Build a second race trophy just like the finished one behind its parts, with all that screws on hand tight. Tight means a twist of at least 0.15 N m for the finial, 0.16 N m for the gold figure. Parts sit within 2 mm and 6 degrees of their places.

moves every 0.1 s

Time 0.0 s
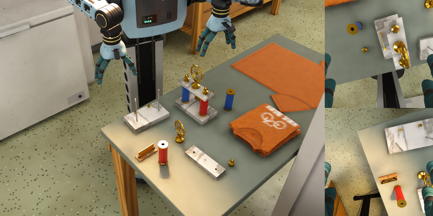C543 R456678486498600500592502539112t519434631i519566631m481566631r481434631e399609536 L546670515500600499408500461111t519566631i519434631m481434631r481566631e589643573

R500499501 L500500501
R500496501 L500497501
R500490501e501491499 L500490502e499491499
R500480502e501482499 L500480502e499482500
R500472502e501474499 L500472502e499474500
R500469502e501471499 L500469502e499471499
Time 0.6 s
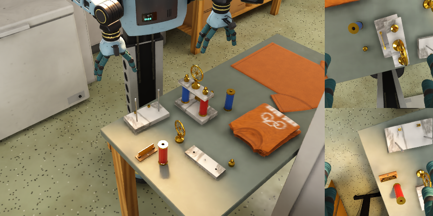C543 R456674486498600500592502539112t519434631i519566631m481566631r481434631e399605536 L546665515500600499408500461111t519566631i519434631m481434631r481566631e589638573

R500472502e502471498 L500472502e500472500
R500480501e502477498 L500480501e500478500
R500489501
L501496501
hold
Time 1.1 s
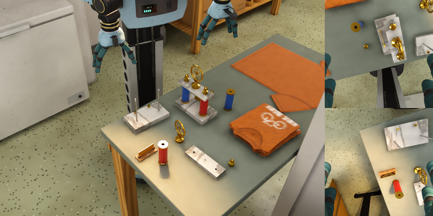C543 R455666486498600500592502539112t519434631i519566631m481566631r481434631e399597536 L546658515500600499408500461111t519566631i519434631m481434631r481566631e589630573

hold
hold
hold
B506500494
B516499482
B529498468
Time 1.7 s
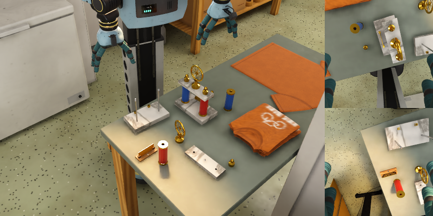C543 R454665485499600499593502537112t519434631i519566631m481566631r481434631e399597535 L545657512500600499407500463111t519566631i519434631m481434631r481566631e589630568

R501502496 B538496457
B545495449
B548495446
B546496448
B540496455
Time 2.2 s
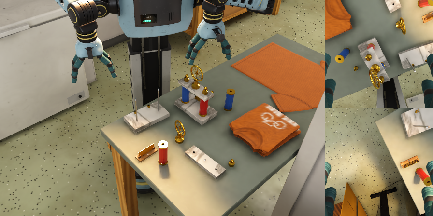C543 R438666468498600500598501521112t519434631i519566631m481566631r481434631e393597529 L533658479500600500402500479111t519566631i519434631m481434631r481566631e586630528

B530497466
B519498479
hold
hold
hold
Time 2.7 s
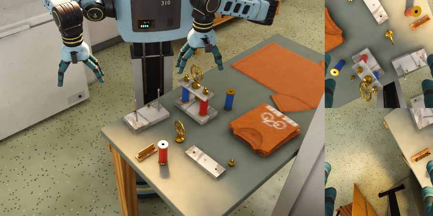C543 R431666464499600500599501514112t519434631i519566631m481566631r481434631e389597528 L526657468500600499401500486111t519566631i519434631m481434631r481566631e582630513

hold
hold
hold
hold
hold
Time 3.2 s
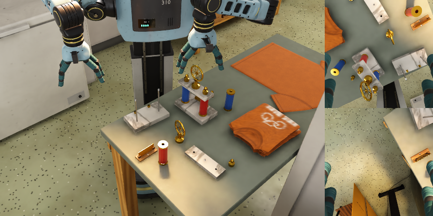C543 R431666463498600500599501514112t519434631i519566631m481566631r481434631e390597527 L526658468500600500401500486111t519566631i519434631m481434631r481566631e582630513

hold
hold
hold
hold
L505503506500496500500t500498501i500503501m500503501r500497501e507498505
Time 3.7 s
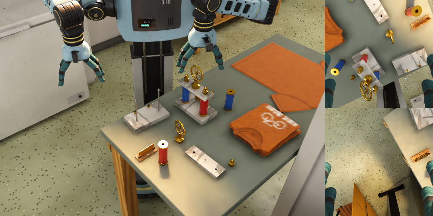C543 R431666464498600500599502514112t519434631i519566631m481566631r481434631e390597527 L526657468500600499401500486111t519566631i519434631m481434631r481566631e582630513

L511507512500492500500t500493502i500511503m500511503r500489503e515495511
L520512519500486500500t500496501i500507502m500507502r500493502e525491520
L526516523500481500500t500487503i500520504m500520504r500480504e531490526
L531519527500477500500t500499499i500500498m500500498r500500498
L533521528500476500500t500500498
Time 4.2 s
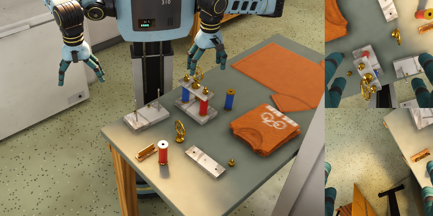C543 R431666464499600500599501514112t519434631i519566631m481566631r481434631e390597527 L534662474501600499406500467091t519556634i519448634m481448634r481552634e592627521

L534521528500476500500t500502498i500494497m500494497r500506497
L534521528501476500500t500499499i500500498m500500498r500500498
L534521528501476500500t500497499i500503499m500503499r500497499
L534521529501475500500t500496500i500504500m500504500r500496500
L534522529501475500500t500496500i500505500m500505500r500495500
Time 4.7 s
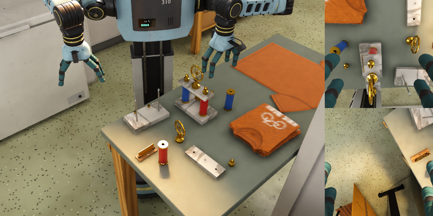C543 R431666464499600500599501514112t519434631i519566631m481566631r481434631e390597527 L547671485501600499422500438094t519555631i519445631m481445631r481555631e605632534

L533523529501475500500t500495500i500505500m500505500r500495500
L533523528501476500500t500496500
L532524529500476500500t500496500i500505500m500505500r500495500
L531526529500476500500t500495500i500505500m500505500r500495500
L529529531500476500500i500505500m500505500r500495500
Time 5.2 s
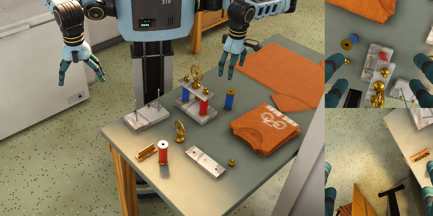C543 R431666464499600500599501514112t519434631i519566631m481566631r481434631e390597527 L561681496500600499448499415080t519549631i519452631m481452631r481548631e614638551

L527535532501476500500t500496500i500505500m500505500r500495500
L523541533501477500500t500495500i500505500m500505500r500495500
L517549533501479499500i500505500m500505500r500495500
L511554532501482499500t500495500i500505500m500505500r500495500
L505554528500486499500t500498500i500503500m500503500r500497500
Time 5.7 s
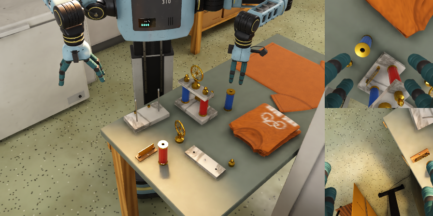C543 R431666464498600500599502514112t519434631i519566631m481566631r481434631e390597527 L570698508501600500476500403067t519542631i519459631m481459631r481541631e617644570

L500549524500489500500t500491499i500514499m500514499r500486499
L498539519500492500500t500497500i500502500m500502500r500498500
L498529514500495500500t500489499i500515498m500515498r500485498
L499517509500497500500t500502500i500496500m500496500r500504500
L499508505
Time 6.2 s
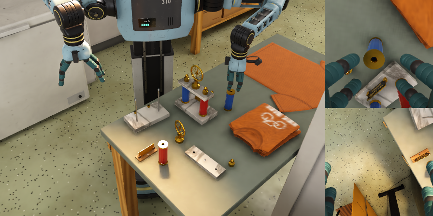C543 R431666464498600500599502514112t519434631i519566631m481566631r481434631e390597527 L570714515501600500488500401047t519533631i519470630m481470630r481530630e616646576

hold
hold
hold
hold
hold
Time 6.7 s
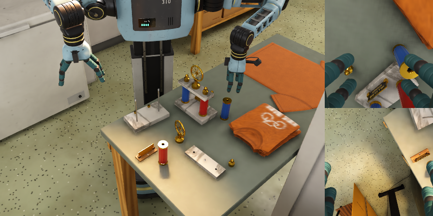C543 R431666464498600500599502514112t519434631i519566631m481566631r481434631e390597527 L570715515501600500488500401059t519538631i519462631m481462631r481538631e616646576

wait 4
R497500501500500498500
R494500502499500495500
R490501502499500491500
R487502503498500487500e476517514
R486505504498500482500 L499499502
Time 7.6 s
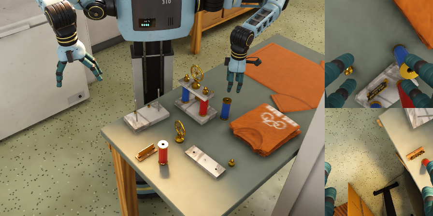C543 R429666464509600499599492514112t519434631i519566631m481566631r481434631e385600529 L570715515501600500488500401059t519538631i519462631m481462631r481538631e616646576

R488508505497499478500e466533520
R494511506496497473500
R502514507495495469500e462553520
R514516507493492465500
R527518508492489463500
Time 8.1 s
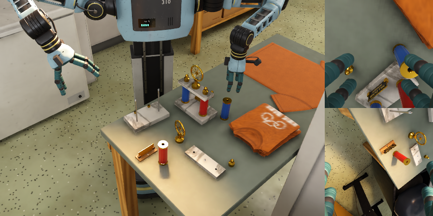C543 R429671466548588494586454521112t519434631i519566631m481566631r481434631e370618537 L570714516501600500488500401059t519538631i519462631m481462631r481538631e616646576

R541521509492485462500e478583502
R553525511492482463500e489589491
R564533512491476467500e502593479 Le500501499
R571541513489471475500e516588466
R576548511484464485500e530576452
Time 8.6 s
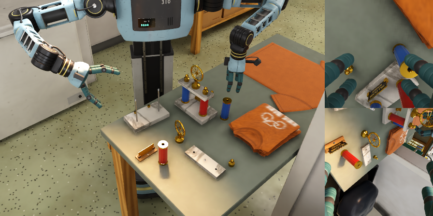C543 R452683471582557506547427549112t519434631i519566631m481566631r481434631e366653534 L570714516501600500488500401059t519538631i519462631m481462631r481538631e616646576

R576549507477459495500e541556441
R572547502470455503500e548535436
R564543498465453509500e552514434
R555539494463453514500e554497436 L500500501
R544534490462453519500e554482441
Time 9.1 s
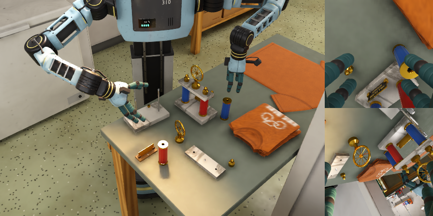C543 R478701471566569530503458591112t519434631i519566631m481566631r481434631e385668509 L570715516501600500488500401059t519538631i519462631m481462631r481538631e616646576

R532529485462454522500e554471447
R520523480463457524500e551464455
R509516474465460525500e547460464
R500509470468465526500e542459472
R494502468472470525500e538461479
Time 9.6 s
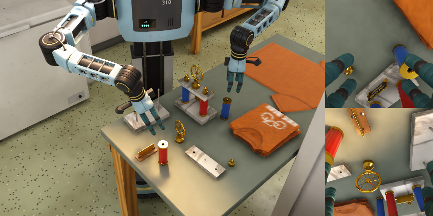C543 R485710462525595517455496589112t519434631i519566631m481566631r481434631e405656491 L570715516501600500488500401059t519538631i519462631m481462631r481538631e616647576

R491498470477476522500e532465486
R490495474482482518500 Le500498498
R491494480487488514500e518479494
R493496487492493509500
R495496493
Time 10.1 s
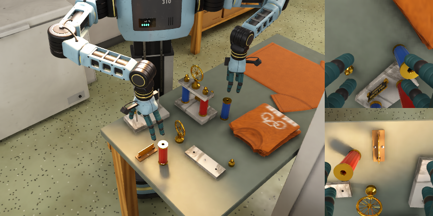C543 R482709452502600500436501577112t519434631i519566631m481566631r481434631e414645487 L570715516501600500488500401059t519538631i519462631m481462631r481538631e616646576

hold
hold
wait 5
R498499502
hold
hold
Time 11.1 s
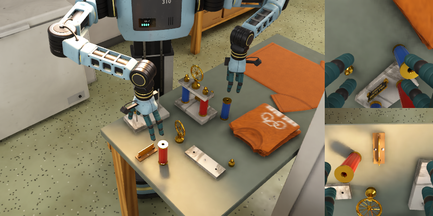C543 R481709452501600499436501577112t519434631i519566631m481566631r481434631e414644487 L570715516501600500488500401059t519538631i519462631m481462631r481538631e616646576

hold
hold
R504502498t500505500i500495500m500495500r500505500 L497500496t500499500i500501500m500501500r500499500
R510505495t500511500i500489500m500489500r500511500 L494501490
R518509490t500512500i500488500m500488500r500512500 L489503482t500493499i500510499m500510499r500490499
R525512486t500511500i500489500m500489500r500511500 L486504475t500495500i500504500m500504500r500496500
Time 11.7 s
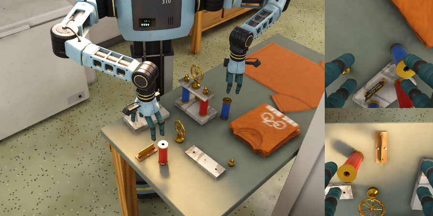C543 R484710451501600499436501577096t519444631i519557632m481557632r481443632e418645486 L569715513501600500488500401055t519536631i519464631m481464631r481536631e617646572

R529513484t500511500i500489500m500489500r500511500 L484507472t500491499i500513498m500513498r500487498
R530515483t500511500i500489500m500489500r500511500 L485511473t500498501i500501501m500501501r500499501
R526522485t500511500i500489500m500489500r500511500 L488518480t500495500i500508499m500508499r500492499
R521530488t500511500i500489500m500489500r500511500 L492525489t500501501i500497501m500497501r500503501
R513534492t500511500i500489500m500489500r500511500 L495528496e497505485
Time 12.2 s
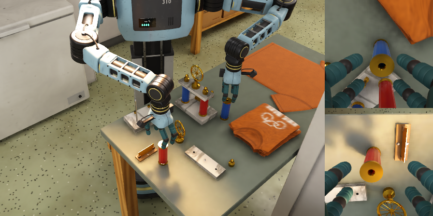C543 R495718444500600500436500577064t519461631i519541632m481541632r481459632e433650485 L564721503501600501488501401039t519529631i519473630m481473630r481527630e615648558

R507534496t500506500i500489500m500489500r500511500 L497527500i500497501m500497501r500503501
R502529499t500505500i500496500m500496500r500504500 L498522500
R500521501t500503500i500495500m500495500r500505500 L499516501
R499513501t500508498i500490498m500490498r500510498 L499510501
R499506501t500502499i500497499m500497499r500503499
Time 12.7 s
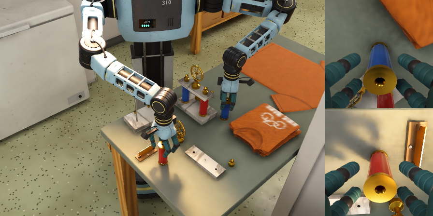C543 R497729443501600499436501577044t519470631i519530631m481530631r481470631e437656486 L563730503501600500488500401044t519530631i519470631m481470631r481530631e615650555

hold
Rt500497501
hold
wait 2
Rt500505500i500496501m500496501r500504501 Lt500495500i500505500m500505500r500495500
hold
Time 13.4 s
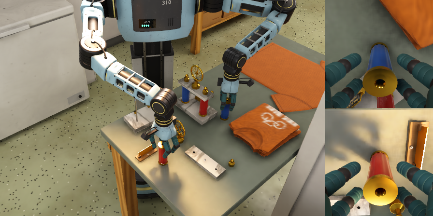C543 R497729443501600499436501577040t519472631i519528631m481528631r481472631e437656486 L563730503501600500488500401040t519528631i519472631m481472631r481528631e615650555

Rt500505500i500496500m500496500r500504500 Lt500495500i500505500m500505500r500495500
Rt500505500i500495500m500495500r500505500 Lt500495500i500506500m500506500r500494500
Rt500505500i500495500m500494500r500506500 Lt500494500i500506500m500506500r500494500
Rt500505500i500495500 Lt500494500i500506500m500506500r500494500
Rt500505500i500495500m500495500r500505500 Lt500494500i500506500m500506500r500494500
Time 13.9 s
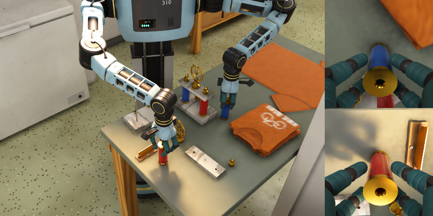C543 R497729443501600499436501577026t519480631i519522631m481521631r481479631e437656486 L563730503501600500488500401023t519520631i519480631m481480631r481520631e615650555

Rt500505500i500495500m500495500r500505500 Lt500494500i500506500m500506500r500494500
Rt500505500i500495500m500495500r500505500 Lt500494500i500506500m500506500r500494500
Rt500505500i500495500m500495500r500505500 Lt500494500i500506500m500506500r500494500
Rt500505500i500495500m500495500r500505500 Lt500499499i500501499m500502499r500499499
Rt500501500i500495500m500499500r500505500 Lt500494497i500510496m500510496r500490496
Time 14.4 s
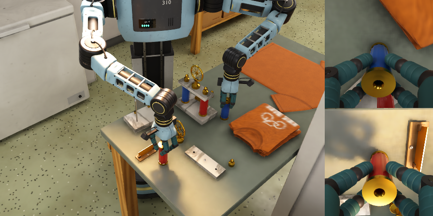C543 R497729443501600499436501577014t519486632i519516632m481516632r481485631e437656486 L563730503501600500488500401013t519515631i519485632m481485632r481515631e615650555

Rt500502499i500498499m500498499r500502499 Lt500488494i500519491m500519491r500482491
Rt500507497i500490496m500488496r500510496 Lt500484493i500524488m500525488r500476488
Rt500514494i500481491m500479491r500518491 Lm500523489
Rt500516493i500476488m500475488r500524488
Lt499487494m500521489
Rr500522489
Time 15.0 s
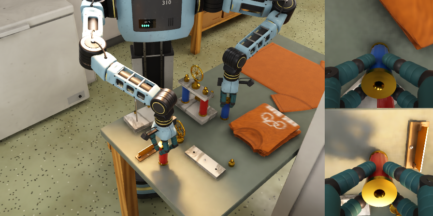C543 R497729443501600499436501577007t520489630i519513630m481513631r481488630e437656486 L563730503501600500488500401007t519511630i519488630m481488630r481513630e615650555

hold
hold
R498490501 L499495501
R498480501 L499490500
R498465503 L500483500
R497454506 L501477500
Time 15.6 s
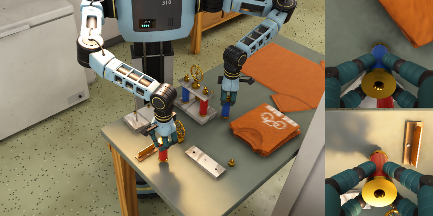C543 R497723443501600499436501577007t520489630i519513630m481513631r481488630e436654486 L564727503501600500488500401007t519511630i519488630m481488630r481513630e615649556

R497449514500501500500 L501474500
R497449522 L500473500
R496453532500502500500e479474500 L499472497500501500500
R496457539 L499473494500502500500e499493496
R495460543500502500500e479477502 L498474490500503500500
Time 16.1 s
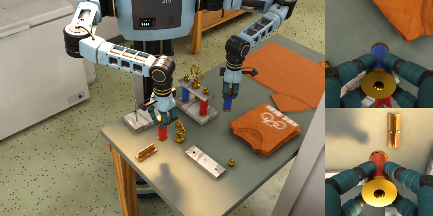C543 R496704453501600498438502578007t520489630i519513630m481512631r481488630e428644485 L564716501500600500487500401007t519511630i519488630m481488630r481513630e615646557

R495464545501502500500 L497476488500503500500
R495463545501502500500 L496476485500504500500
R495464545501502500500 L495478483500504500500
R494466547501502500500 L494480483500505499500e495491480
R493470550 L492480483500505499500
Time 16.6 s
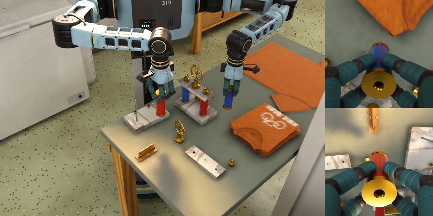C543 R495690471502600497440503580007t520489630i519513630m481512631r481488630e420636486 L563707495501600500481500402007t519511630i519488630m481488630r481512630e614645553

R494476553501502500500 L490480483500505500500t499488495i501521489m501521489r501478489
R495484555 L488480484500505500500
R497491557501502501500 L485480486500505500500
R498496558 L484481488499505500500
R497500555501502500500 L483484490499504500500
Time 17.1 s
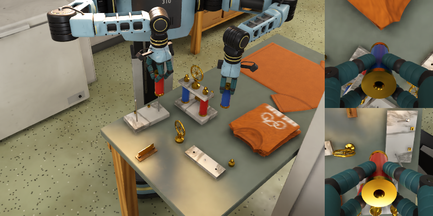C543 R493685493501600497442503581007t520489630i519512630m481512631r481488630e418631487 L558700488501600500474500403007t519511630i519488630m481488630r481512630e611642545

R496501550 L484486492499504500500
R496501541t498512494i501479489m501478488r501522488 L486489494
R497501531 L489491496500502500500
R498500520 L493494498
Rt499512495i501479489m501478488r501522489
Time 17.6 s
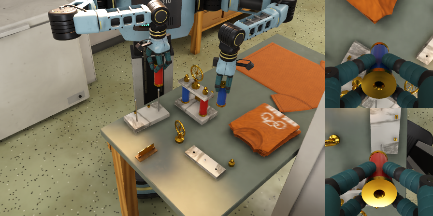C543 R492685506502600497443503582007t519489630i519512630m481512630r481488630e419630487 L553696486501600500471500404007t519511630i519488630m481488630r481512630e609641540

hold
R499500502i501479490m501478489r501522489
Ri501479490m501478489r501522489 Li501521489m501521489r501478489
Ri501479490m501478489r501522489 Lt498489495i501521489m501521489r501478489
R499501501i501479490m501478489r501522489 Li501521489m501521489r501478489
R499503501i501479490m501478489r501522489 Li501521490m501521489r501478489
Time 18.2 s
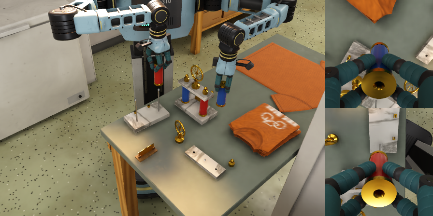C543 R492685507501600498443503582007t519489630i519512630m481512630r481488630e419630487 L553696486501600500471500404007t519511630i519488630m481488630r481512630e609641539

R499506502501500500500i501479490m501478489r501522489 Li501521490m501521489r501478489
R499509502t498512495i501479490m501478489r501522489 Li501521490m501521489r501478489
R498511503i502479490m502478489r502522489 Li501521490m501521489r501478489
R498511503501500500500i502479490m502478489r502522489 Li501521490m501521489r501478489
R498510503i502479490m502478489r502522489 Li501521490m501521489r501478489
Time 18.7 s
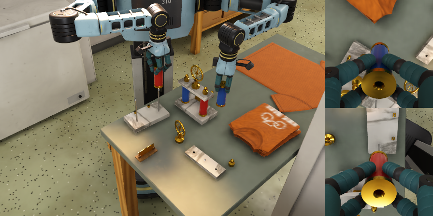C543 R492689507501600499443501582007t519489630i519512630m481512630r481488630e419632487 L553696486501600500471500404007t519511630i519488630m481488630r481512630e609641539

R498508502i502479490m502478489r502522489 Li501521489m501521488r501478488
Ri502479489m502478488r502522488 Li501521489m501521488r501478488
Ri502479489m502478488r502522488 Li502521489m502521489r502478489
Ri502479490m502478489r502522489 Li502521489m502521489r502478489
Ri502479490m502478489r502522489 Li502521489m502521489r502478489
Ri502479490m502478489r502522489 Li502521489m502521489r502478489
Ri502479489m502478488r502522488 Li502521489m502521489r502478489
R499500501i502479489m502478488r502522488 Li502521489m502521489r502478489
R500501501i502479489m502478488r502522488 Li502521489m502521489r502478489
R500502501i502479489m502478488r502522488 Li502521489m502521489r502478489
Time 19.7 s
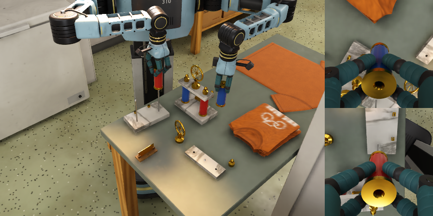C543 R492691507501600500443501582007t519489630i519512630m481512630r481488630e419633487 L553696486501600500471500404007t519512630i519488630m481488630r481512630e609641539

R500504500i502479490m502478489r502522489 Li502521489m502521489r502478489
R499506500i502479490m502478489r502522489 Lt499489496i502521489m502521489r502478489
R499508500i502479489m502478488r502522488 Li502521489m502521489r502478489
R499509501i502479489m502478488r502522488 Li502521489m502521489r502478489
R499512501i502479489m502478488r502522488 Li502521489m502521489r502478489
